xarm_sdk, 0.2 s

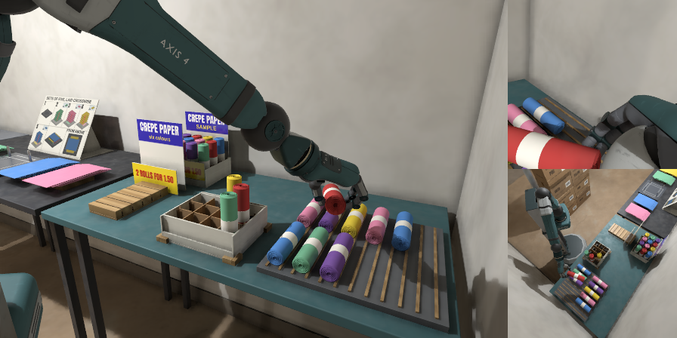R 46 -626 170, 36 -33 -87, -57 -82 7, 33, tips 15 22 124, 21 70 125, 4 71 126. Base. Camera -407 -233 432, 85 -41 -32, -43 -90 0
arm.set_servo_cartesian([45.6, -626.0, 170.3, 175.3, -28.9, -32.8])
arm.set_gripper_position(290)
arm.move_thumb(15.3, 22.4, 124.2)
arm.move_index(21.4, 69.7, 125.0)
arm.move_middle(4.3, 70.8, 125.5)
base.move(0.0, 0.0, 0.0)

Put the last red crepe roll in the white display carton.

arm.set_servo_cartesian([72.2, -616.2, 201.7, 172.4, -24.0, -24.5])
arm.set_gripper_position(161)
arm.move_thumb(16.5, 41.1, 120.2)
arm.move_index(20.9, 58.5, 122.3)
arm.move_middle(4.4, 63.4, 123.5)
